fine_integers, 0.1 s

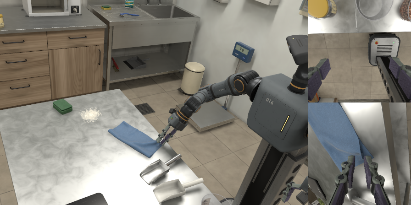R 451 -296 35, 55 -8 -83, -79 28 -55, 18. L 402 337 238, 0 0 -100, 0 -100 0, 106. Camera 1118 483 900, -50 -67 -54, -84 52 14
45120,-29613,3510,-15712,21497,-5669,1780,40166,33687,23834,-31414,0,28,10600

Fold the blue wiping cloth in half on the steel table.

44550,-29378,3764,-15742,21505,-5712,1782,40151,33671,23847,-31411,-1,13,10600
